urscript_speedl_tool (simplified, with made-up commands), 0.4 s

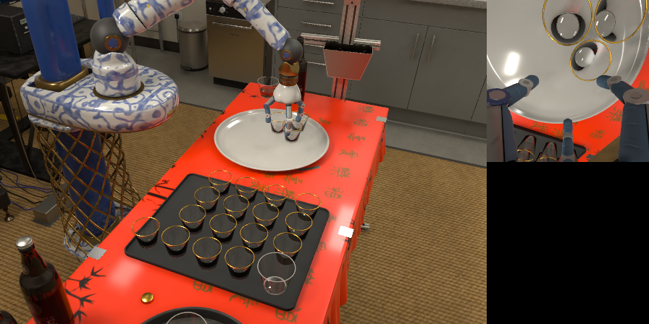R 146 760 1283, -1 100 -1, 90 0 -43, 100, tips 0 -58 147, 50 29 146, -50 29 146. Base. Camera 865, 1 58 81, 100 -1 0

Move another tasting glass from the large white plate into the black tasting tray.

speedl(in_tool([0.116, 0.035, 0.019, -0.01, 0.00, -0.09]), a=5)
rq_move(75)
set_thumb([0.000, 0.000, 0.000])
set_index([0.000, 0.000, 0.000])
set_middle([0.000, 0.000, 0.000])
set_base([0.000, 0.000, 0.000])
